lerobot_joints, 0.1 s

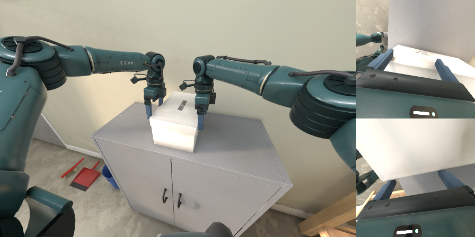R joints 107 -9 -105 44 111 -94 -39, 543 43 139, 0 -9 -100, 100 -1 0, 110. L joints 120 34 -123 75 -67 86 -58, 547 263 143, 0 9 -100, 100 0 0, 110. Torso joints 477. Camera 113 25 424, 79 24 -56, 28 -96 0
{"right_j1.pos": 106.9, "right_j2.pos": -9.3, "right_j3.pos": -104.6, "right_j4.pos": 43.8, "right_j5.pos": 111.0, "right_j6.pos": -94.5, "right_j7.pos": -38.8, "right_grip.pos": 100, "left_j1.pos": 120.0, "left_j2.pos": 34.1, "left_j3.pos": -122.7, "left_j4.pos": 75.1, "left_j5.pos": -66.8, "left_j6.pos": 86.2, "left_j7.pos": -57.7, "left_grip.pos": 100, "t1.pos": 477.2}

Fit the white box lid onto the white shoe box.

{"right_j1.pos": 106.6, "right_j2.pos": -8.0, "right_j3.pos": -103.0, "right_j4.pos": 45.6, "right_j5.pos": 111.9, "right_j6.pos": -92.2, "right_j7.pos": -38.5, "right_grip.pos": 100, "left_j1.pos": 120.6, "left_j2.pos": 32.3, "left_j3.pos": -122.9, "left_j4.pos": 75.6, "left_j5.pos": -67.1, "left_j6.pos": 86.6, "left_j7.pos": -55.7, "left_grip.pos": 100, "t1.pos": 476.9}
